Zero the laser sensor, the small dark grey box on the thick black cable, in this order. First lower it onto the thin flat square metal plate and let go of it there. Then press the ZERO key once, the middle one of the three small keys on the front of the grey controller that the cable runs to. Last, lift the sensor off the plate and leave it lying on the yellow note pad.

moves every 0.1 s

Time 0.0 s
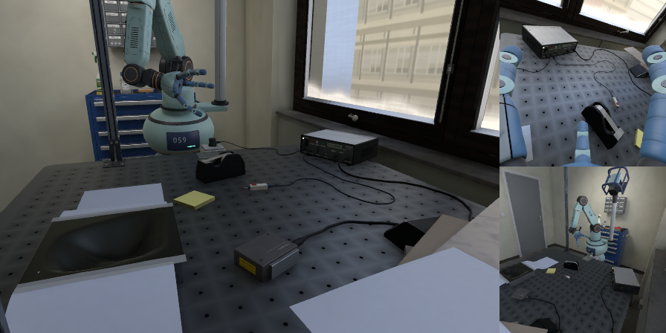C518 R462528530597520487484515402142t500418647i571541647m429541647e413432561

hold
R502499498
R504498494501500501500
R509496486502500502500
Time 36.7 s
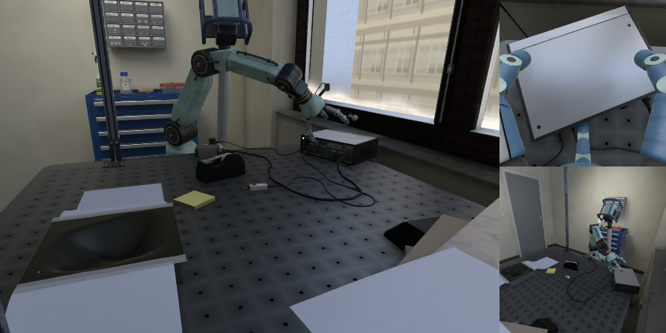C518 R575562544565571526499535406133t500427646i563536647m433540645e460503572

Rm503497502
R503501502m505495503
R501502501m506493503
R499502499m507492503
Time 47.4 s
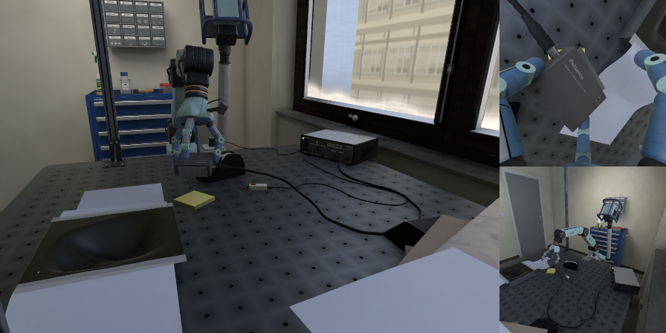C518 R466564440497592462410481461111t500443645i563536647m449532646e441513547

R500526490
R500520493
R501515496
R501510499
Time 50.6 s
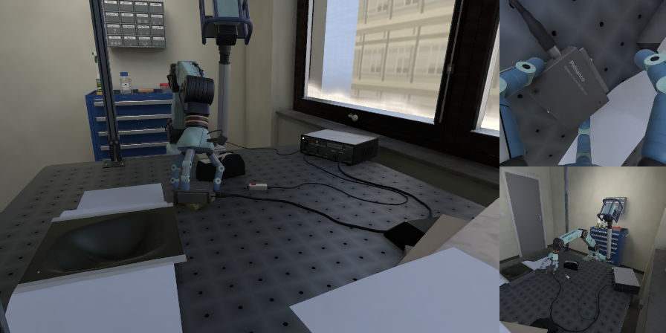C518 R466581436497592461410480461112t500442645i563536647m449533646e442517543

Rt500492500m488507498
R500501500t500492500m490505499
Rt500494501m496500501
Rt500496501m500498502
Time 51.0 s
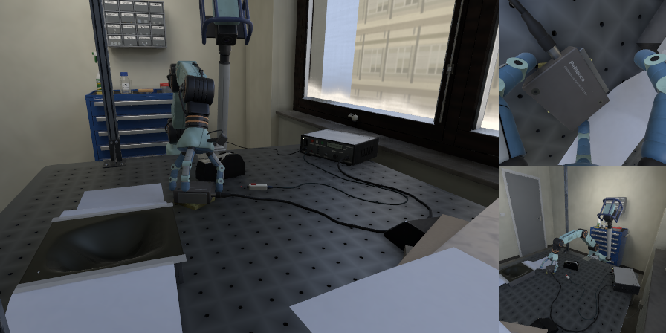C518 R466581436497592461410480461127t500433646i563536647m437539645e442517543

Rm502497501
Rt500499500m502498501
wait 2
R500497501t500494500i503502500m496502500
R500492502
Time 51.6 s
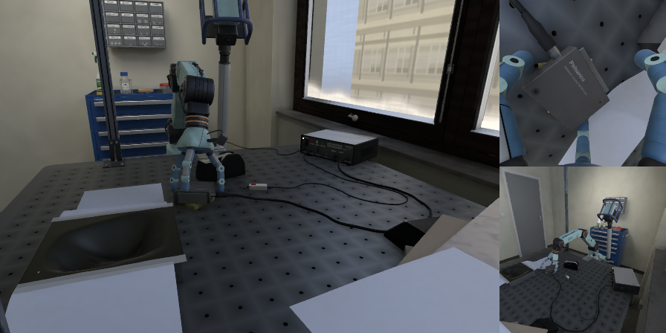C518 R466580436497592461410480461130t500428647i564537647m437537647e442517544

R500485504
R501478505m499500500
R501472508
R501466510
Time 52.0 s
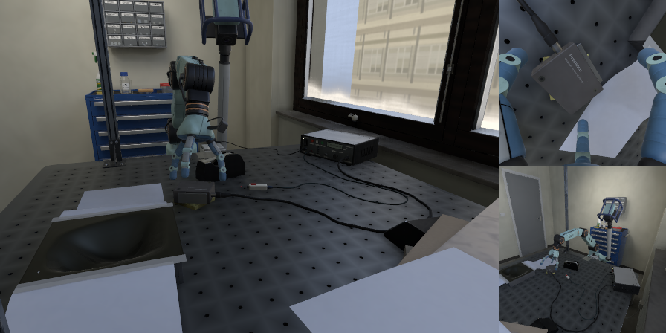C518 R466573438497592461410480461137t500424647i566538647m434538646e442514546

R501462512
R502461513
R502463512
R501469511
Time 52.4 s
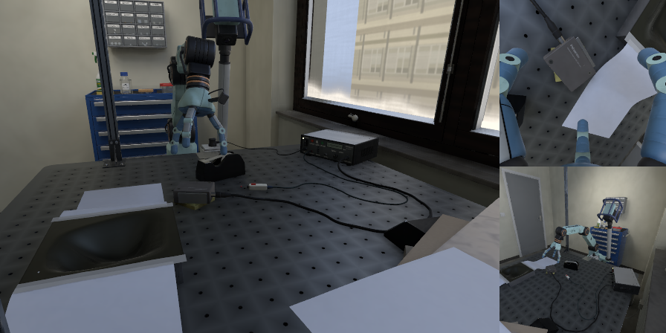C518 R467557443497592461410480461137t500424647i566538647m434538646e441510550

R501478508
R500486505
R500494502
hold
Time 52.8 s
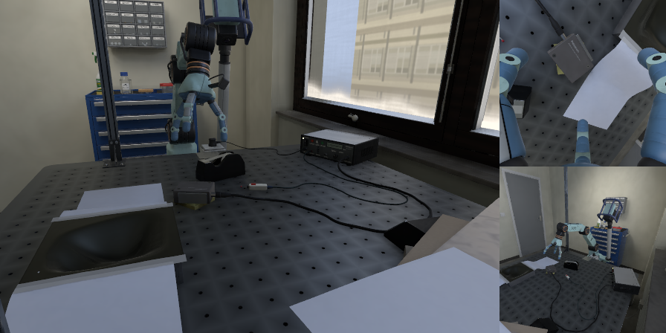C518 R467548446497592461410480461137t500424647i566538647m434538646e441509551

R500500500499500500500
hold
hold
hold
hold
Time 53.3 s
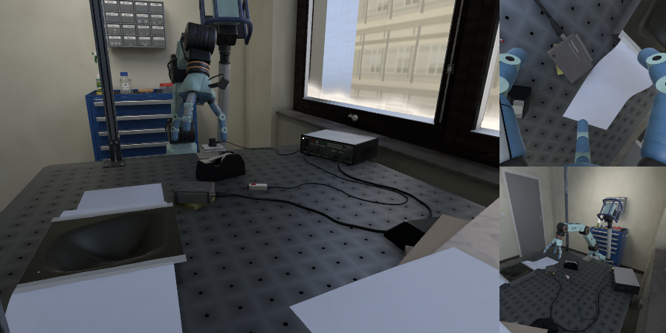C518 R467548446497592460410480461137t500424647i566538647m434538646e441509552

R500501500
R500501499
hold
hold
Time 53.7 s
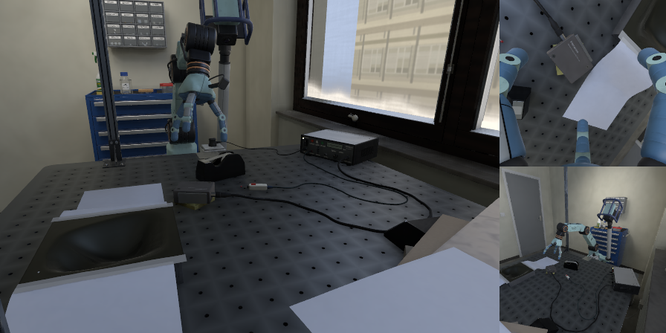C518 R467549446497592460410480462137t500424647i566538647m434538646e441509551

hold
hold
hold
hold
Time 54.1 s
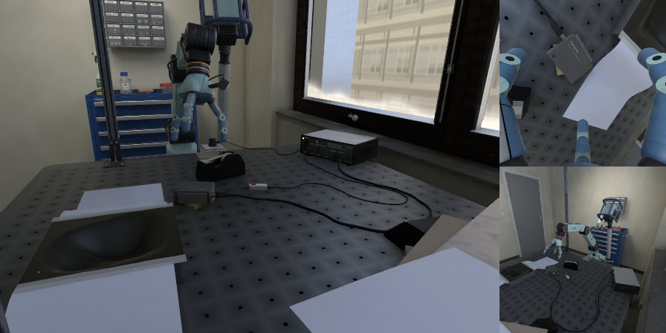C518 R467549446497592460410480462137t500424647i566538647m434538646e441509551

hold
hold
hold
hold
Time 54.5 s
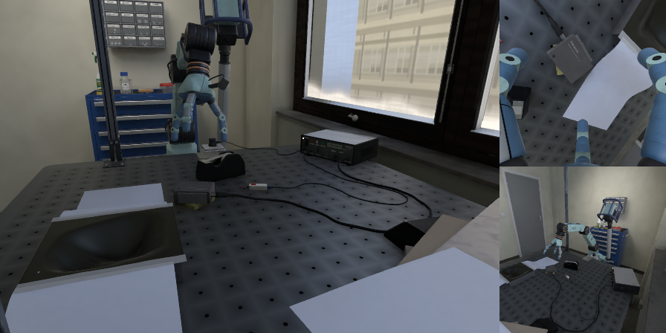C518 R467549446497592460410480462137t500424647i566538647m434538646e441509551

done
